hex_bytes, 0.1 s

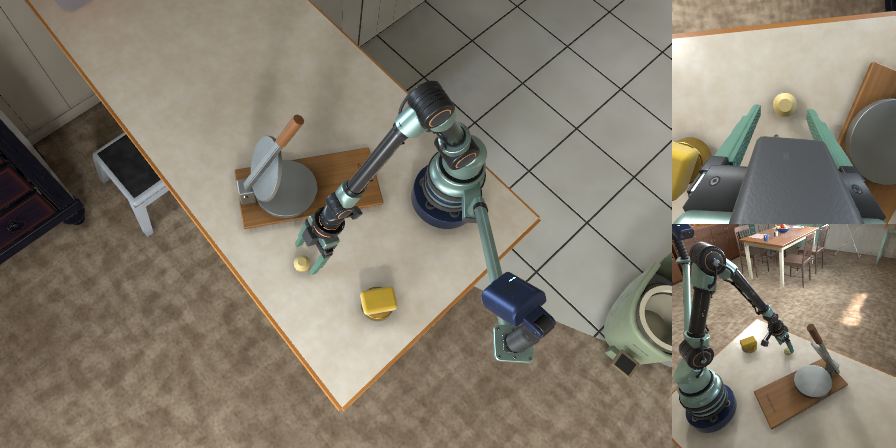R -28 1311 458, -30 94 -15, -46 0 89, 68. Camera 1366, 3 92 38, 100 -3 0

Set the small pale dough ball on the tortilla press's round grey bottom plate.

7FB8077FD800800800270
